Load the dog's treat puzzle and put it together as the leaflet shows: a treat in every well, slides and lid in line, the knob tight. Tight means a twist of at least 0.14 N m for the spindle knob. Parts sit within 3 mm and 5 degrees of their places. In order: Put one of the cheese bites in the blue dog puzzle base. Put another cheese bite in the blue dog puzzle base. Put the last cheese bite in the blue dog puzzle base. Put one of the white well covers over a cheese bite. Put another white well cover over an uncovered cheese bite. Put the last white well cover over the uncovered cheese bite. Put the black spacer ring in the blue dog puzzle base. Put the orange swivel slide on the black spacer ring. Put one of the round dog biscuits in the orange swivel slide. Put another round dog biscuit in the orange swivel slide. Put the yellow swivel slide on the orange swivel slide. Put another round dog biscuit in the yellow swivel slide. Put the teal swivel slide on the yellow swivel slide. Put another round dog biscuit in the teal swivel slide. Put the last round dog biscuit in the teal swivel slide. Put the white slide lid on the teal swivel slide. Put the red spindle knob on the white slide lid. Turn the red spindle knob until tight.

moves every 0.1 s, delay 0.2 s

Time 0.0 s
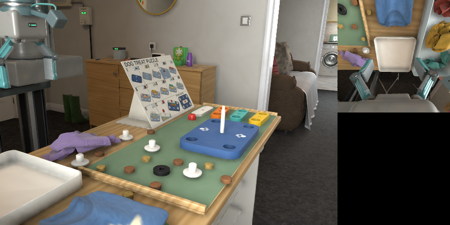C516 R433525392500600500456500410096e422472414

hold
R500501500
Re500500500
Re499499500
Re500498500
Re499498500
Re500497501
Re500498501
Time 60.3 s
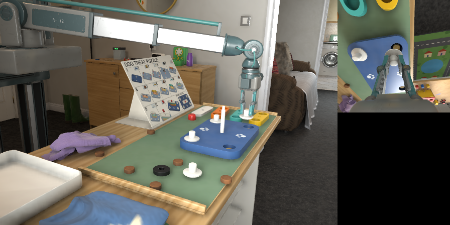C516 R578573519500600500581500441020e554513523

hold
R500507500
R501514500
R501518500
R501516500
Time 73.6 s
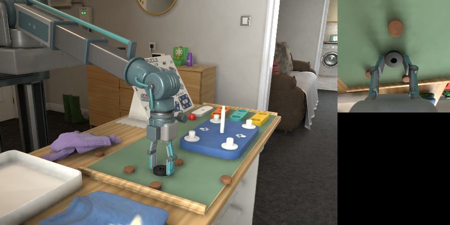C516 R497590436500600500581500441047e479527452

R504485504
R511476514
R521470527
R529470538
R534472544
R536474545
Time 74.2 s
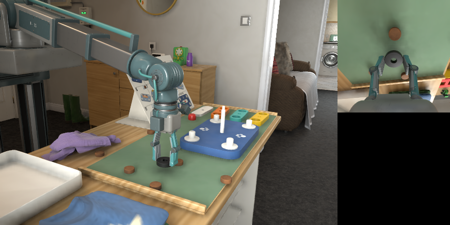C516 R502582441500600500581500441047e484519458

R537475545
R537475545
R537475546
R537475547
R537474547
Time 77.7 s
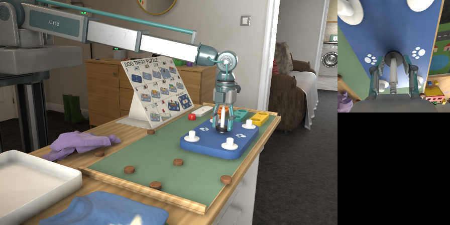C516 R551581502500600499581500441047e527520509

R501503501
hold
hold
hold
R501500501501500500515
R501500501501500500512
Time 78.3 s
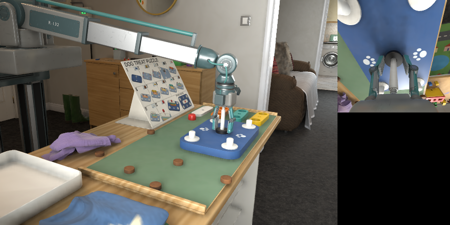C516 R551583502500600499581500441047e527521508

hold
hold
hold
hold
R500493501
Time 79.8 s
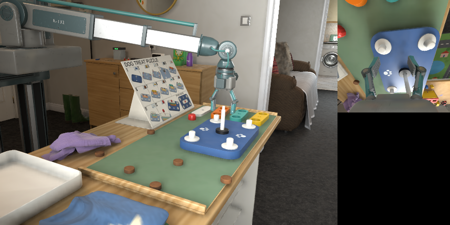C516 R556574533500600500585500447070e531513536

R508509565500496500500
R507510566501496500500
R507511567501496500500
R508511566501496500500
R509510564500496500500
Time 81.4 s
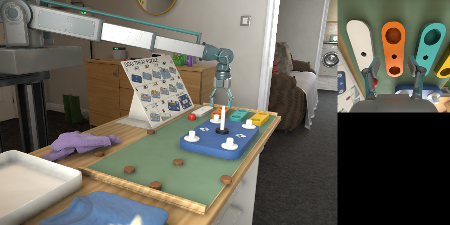C516 R563584583500600500590500457070e539523580

R500512499
R500508499
R500505500
hold
hold
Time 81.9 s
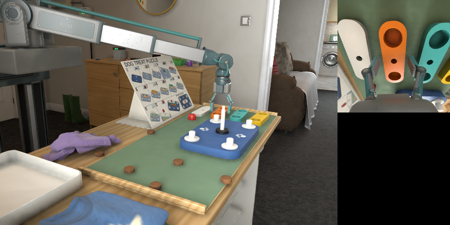C516 R563589583500600500590500457070e539527580

hold
R500500500499500500477
hold
hold
hold
hold
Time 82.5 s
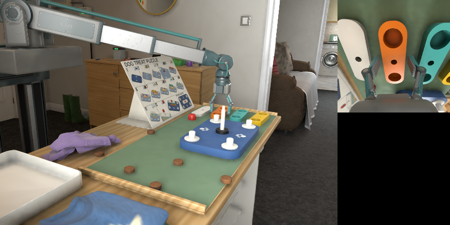C516 R563590583500600500590500457068e539528580

hold
hold
hold
R500498500501500500490
R500489497
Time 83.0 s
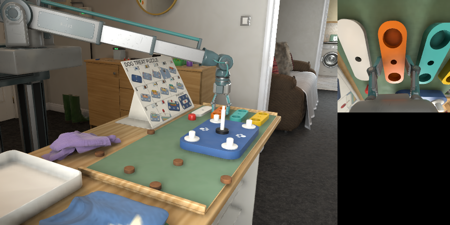C516 R563590583500600499590500457054e539528580

R500478493500501500500
R498467480
R496461467
R494462454500501500500
R494466447
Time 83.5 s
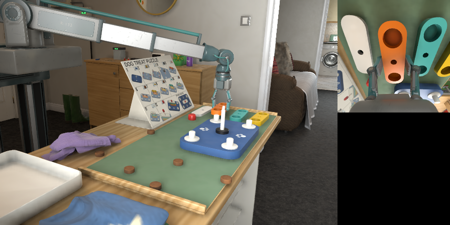C516 R563580578500600500590500457053e538519575

R493470442500502500500
R492473441
R490474441500502500500
R490475442
R490474441
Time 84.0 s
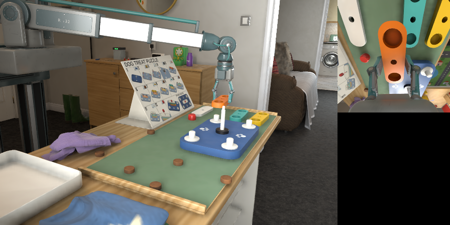C516 R559567554500600500589500455053e534508554

R491474441499502500500
R491474441
R491475441
R492477441500501500500
R492480440500502500500
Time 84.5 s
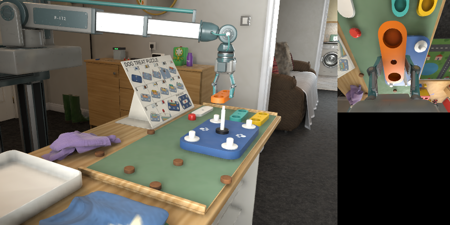C516 R555556529500600500588500453053e530498532

R493486441
R493493445
R494505458
R495514472499501500500
R497514486
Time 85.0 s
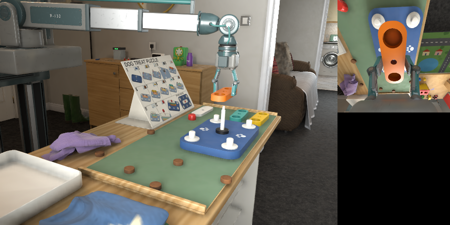C516 R551552506500600500587500451053e527494512

hold
R499502498500500500500
hold
R500500500
hold
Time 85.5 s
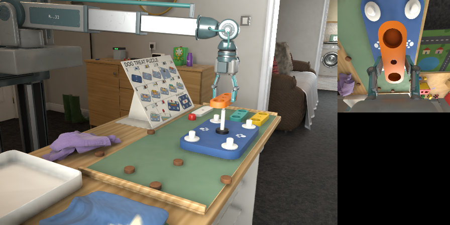C516 R550555502500600500587500451053e526497509

R500502500
R500506500
R500510499
R500512499
R500512500
R500511500
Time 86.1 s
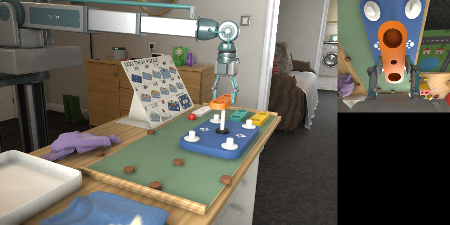C516 R550558502500600500587500451053e526500508

R500510500
R500509500
R500507499
hold
R500502500
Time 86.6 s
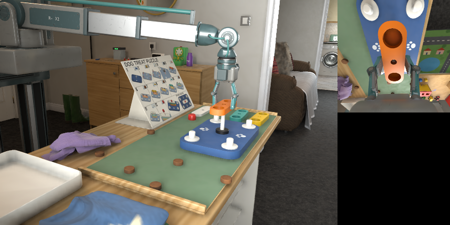C516 R550562502500600500587500451053e527503508

hold
hold
hold
R500506500
R500514499
R500523499
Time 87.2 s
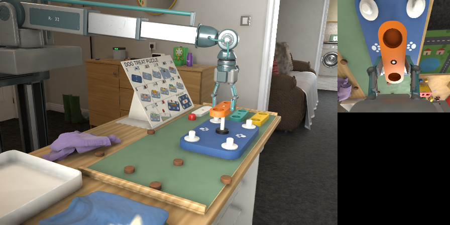C516 R550563502500600500587500451053e527504508

R500528498
R500531499
R501533499
R501526500
R501517500
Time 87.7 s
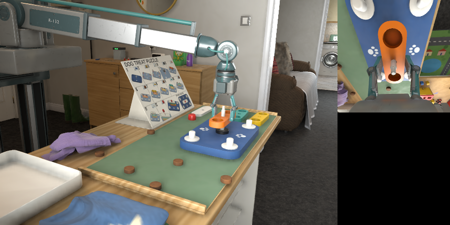C516 R550575501500600500587500451053e527514508

R501508500
hold
hold
hold
hold
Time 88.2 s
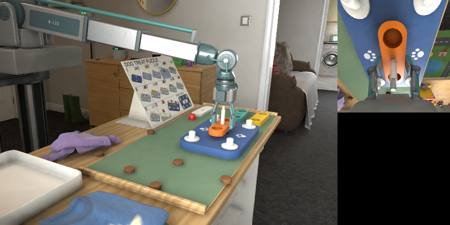C516 R550579501500600500587500451053e527518508

hold
hold
R501500500500499500514
R501500500500499500512
hold
R500500500
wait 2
R499497499
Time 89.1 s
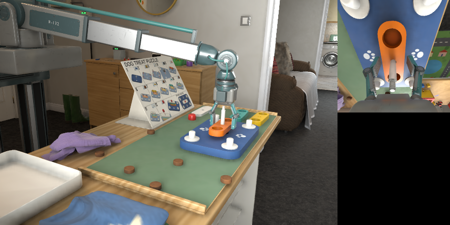C516 R551579501500600500588500452066e527519508

R497487496
R491479490500500500480
R481477477
R471482464
R464489454
R462494451
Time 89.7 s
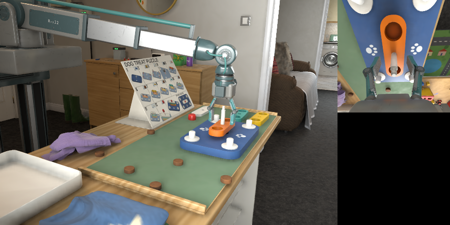C516 R547573497500600500588500452063e522512502

R461498450
R460501449
R460502448
R461503448
R461505448
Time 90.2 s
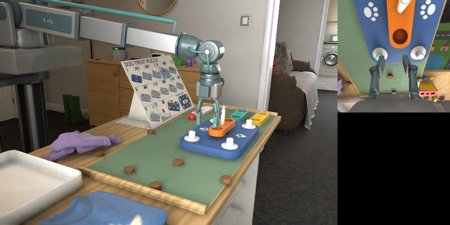C516 R528572474500600500588500452045e506511484

R461509449
R464515453
R470520460
R479524472
R487523483
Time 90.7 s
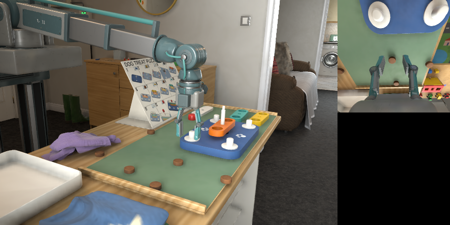C516 R514575455500600500588500452045e492515467

R494516492
hold
hold
hold
R501507501
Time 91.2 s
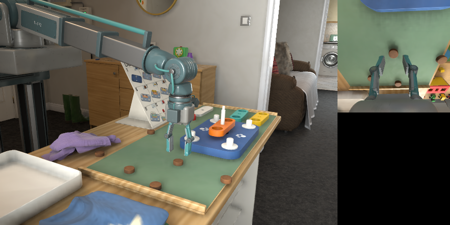C516 R509582449500600500588500452046e489521463

R501513501
R501517501
R500516501
R500513501
R499508500
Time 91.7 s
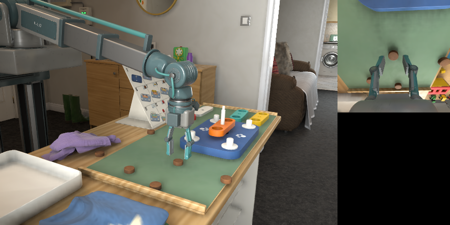C516 R509587449500600500588500452046e490525463

R500504500
hold
hold
R500500500
hold
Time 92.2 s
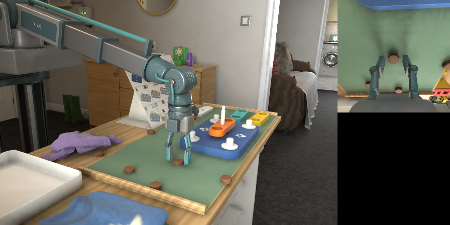C516 R509589449500600500588500452046e489527463

hold
R500500500500501500481
hold
hold
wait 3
R501495502
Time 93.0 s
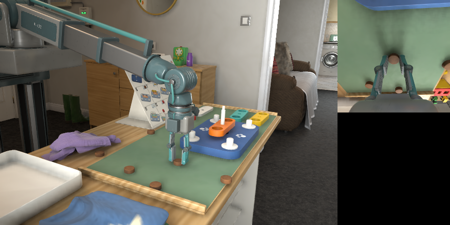C516 R509589449500600500587500451029e489526463

R504485505500500500497
R511477514
R520473525
R528474536
R534475542
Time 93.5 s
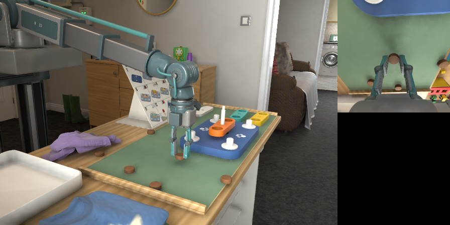C516 R514582455500600500587500451029e492521467

R536477545
R537478545
R537479545
R538481545
R538484544
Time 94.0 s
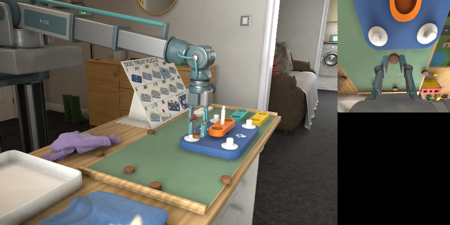C516 R528573471500600500587500451029e506512482

R537488543
R531495537
R523504527
R514508516
R507507508
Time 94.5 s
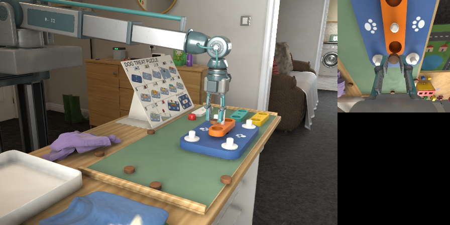C516 R542569488500600500587500451029e519509497

hold
hold
hold
R500505499
R500510499500499500500
R500513499
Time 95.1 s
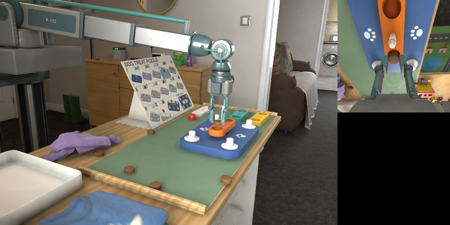C516 R544570490500600500587500451029e521511498

R500512499
R500509499
R500506499
hold
R500502500500500500504
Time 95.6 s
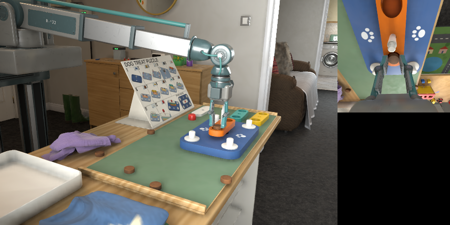C516 R544575490500600500588500452029e521515498

hold
hold
hold
hold
hold
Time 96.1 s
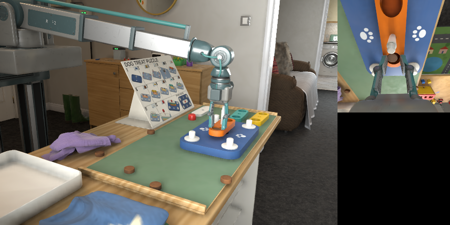C516 R544576489500600500588500452033e521515498

R507499496500501500494
R513498492
R513499492
R508501495500500500505
R503504499
R500506500
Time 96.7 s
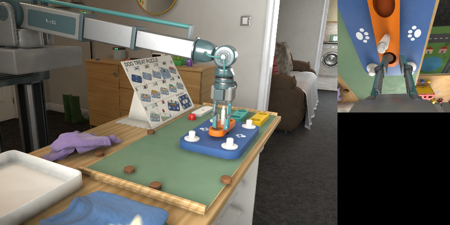C516 R547575487500600500587500451027e524515496

R500506501
hold
hold
R500501500500500500492
hold
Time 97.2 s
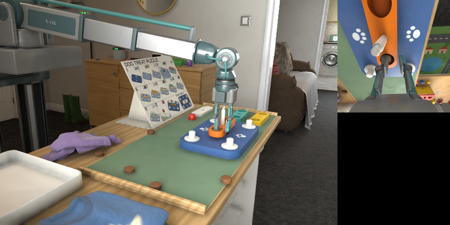C516 R548577487500600500587500451027e525516496

R500500499
hold
hold
hold
hold
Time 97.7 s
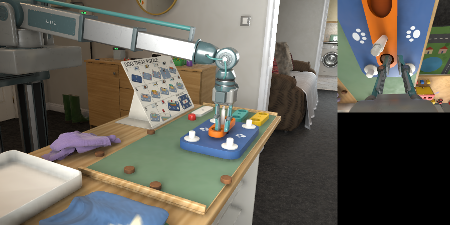C516 R548577487500600500587500451019e525516496

hold
hold
R500497499
R498493500500500500515
R492492504
R487493508
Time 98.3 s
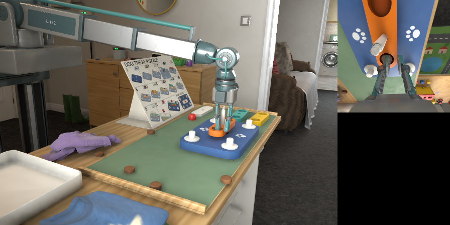C516 R547576487500600500587500451020e524516495

R488496508
hold
hold
hold
hold
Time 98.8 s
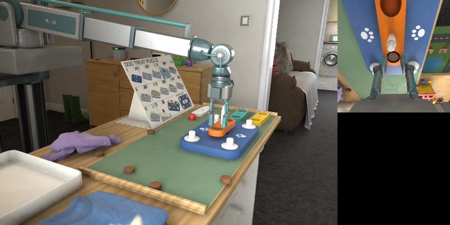C516 R544574489500600500587500451034e521514498

hold
R499493493
R499487483500500500512
R499488464
R498496447
R497505436
R496510432
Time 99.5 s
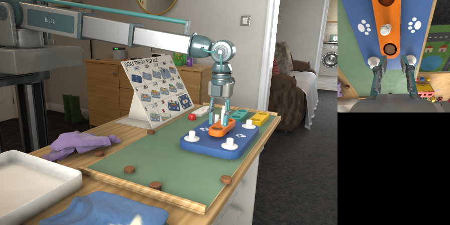C516 R543571480500600500587500451044e521511489

R496511432
R497511432
R497510432
R497510431
R497510433
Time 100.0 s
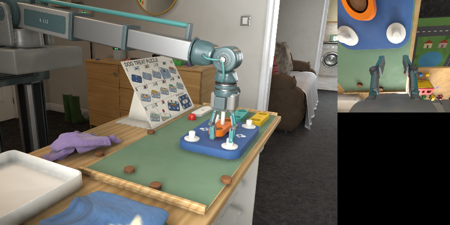C516 R541575451500600500587500451046e520515463

R497511438
R498513450
R498514463
R499511478
hold
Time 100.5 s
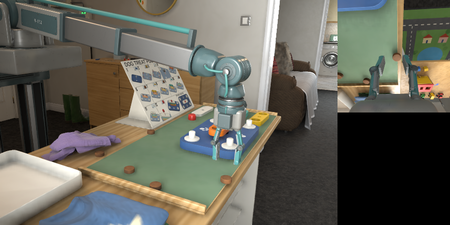C516 R540581426500600500587500451046e520520441

hold
hold
hold
R500507500
R500514501
R500519501
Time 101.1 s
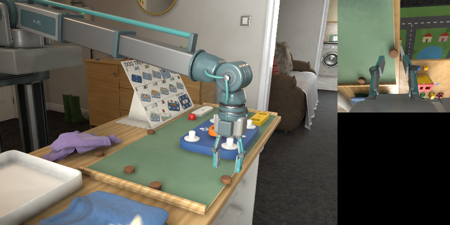C516 R540582424500600500587500451046e520521438

R500518500
R500514500
R500510500
hold
hold
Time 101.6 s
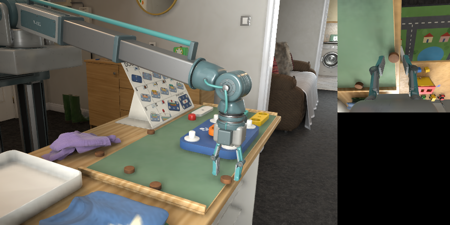C516 R540589424500600500587500451046e520527438

hold
hold
R500500500500500500481
hold
hold
hold
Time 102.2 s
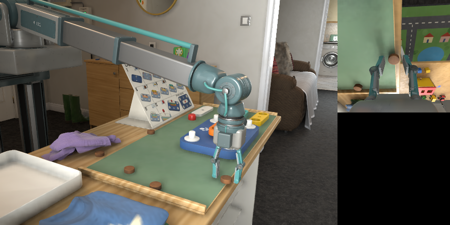C516 R540589424500600500587500451039e520528438

hold
hold
R501494502500500500497
R502482505
R508473516
R517471533
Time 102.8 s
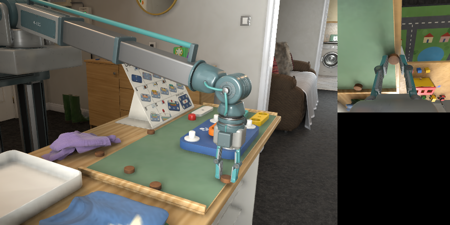C516 R540587425500600500587500451029e520526439

R526476548
R532482557
R535488560
R536491561
R536491561
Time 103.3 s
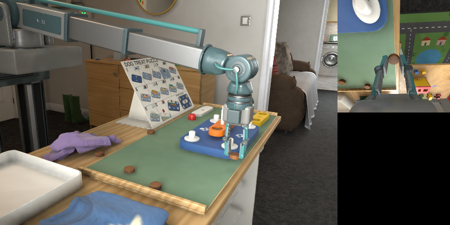C516 R551578443500600500587500451029e530517456

R534490561
R530489562
R526489564
R519489566
R511489568
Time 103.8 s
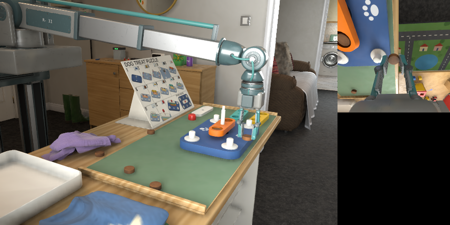C516 R565574469500600500587500451029e542514479

R500489568
R488487568
R478488564
R472491560
R474498550
